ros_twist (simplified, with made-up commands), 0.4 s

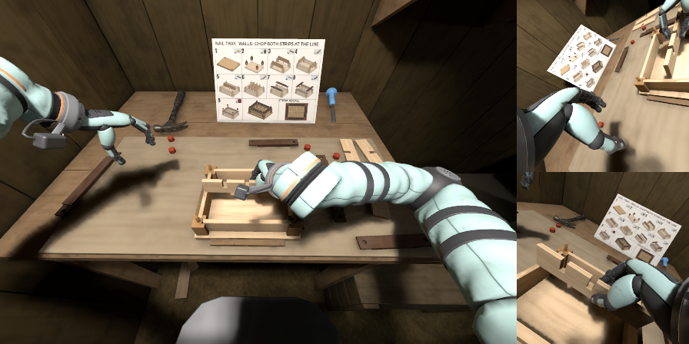R 398 13 106, 4 36 -93, 100 -1 4, 4, tips 13 30 104, 20 46 106, 5 46 105. L 445 282 183, 0 -1 -100, -86 50 0, 60, tips 13 -3 105, 20 -76 105, 6 -76 105. Base. Head 1 42. Camera 153 2 463, 63 1 -77, 1 -100 0

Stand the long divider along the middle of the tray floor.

right_twist: {linear: {x: 0.002, y: -0.004, z: -0.018}, angular: {x: 0.01, y: -0.03, z: 0.00}}
right_gripper: {position: 0.000}
right_thumb: {thumb_x: 0.000, thumb_y: 0.000, thumb_z: 0.000}
right_index: {index_x: 0.000, index_y: 0.000, index_z: 0.000}
right_middle: {middle_x: 0.000, middle_y: 0.000, middle_z: 0.000}
left_twist: {linear: {x: 0.000, y: 0.000, z: 0.000}, angular: {x: 0.00, y: 0.00, z: 0.00}}
left_gripper: {position: 0.060}
left_thumb: {thumb_x: 0.000, thumb_y: 0.000, thumb_z: 0.000}
left_index: {index_x: 0.000, index_y: 0.000, index_z: 0.000}
left_middle: {middle_x: 0.000, middle_y: 0.000, middle_z: 0.000}
cmd_vel: {linear: {x: 0.000, y: 0.000}, angular: {z: 0.000}}
head: {pan: 0.00, tilt: 0.00}
